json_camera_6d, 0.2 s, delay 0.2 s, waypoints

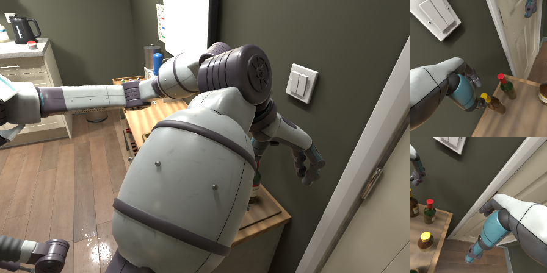R 145 85 486, -4 84 54, 99 -6 16, 119, tips 21 -13 152, 30 130 154, 6 130 155. L 145 -20 765, 1 85 53, -98 -9 15, 34, tips 21 -30 153, 30 -85 154, 6 -85 154. Base. Camera 1397, 4 -84 -54
{"right": {"position": [0.145, 0.085, 0.486], "rotation": [-0.166, -0.537, 0.827, 0.985, -0.059, 0.159], "gripper": 0.119, "thumb": [0.021, -0.013, 0.152], "index": [0.030, 0.130, 0.154], "middle": [0.006, 0.130, 0.155]}, "left": {"position": [0.145, -0.020, 0.765], "rotation": [-0.176, 0.525, -0.833, -0.984, -0.088, 0.152], "gripper": 0.034, "thumb": [0.021, -0.030, 0.153], "index": [0.030, -0.085, 0.154], "middle": [0.006, -0.085, 0.154]}, "base": [0.000, 0.000, 0.000]}

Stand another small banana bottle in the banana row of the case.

{"right": {"position": [0.145, 0.085, 0.486], "rotation": [-0.166, -0.538, 0.827, 0.986, -0.059, 0.159], "gripper": 0.119, "thumb": [0.021, -0.013, 0.152], "index": [0.030, 0.130, 0.154], "middle": [0.006, 0.130, 0.155]}, "left": {"position": [0.144, -0.013, 0.770], "rotation": [-0.172, 0.527, -0.832, -0.985, -0.080, 0.153], "gripper": 0.034, "thumb": [0.021, -0.031, 0.153], "index": [0.030, -0.085, 0.154], "middle": [0.006, -0.085, 0.154]}, "base": [0.001, 0.000, 0.000]}
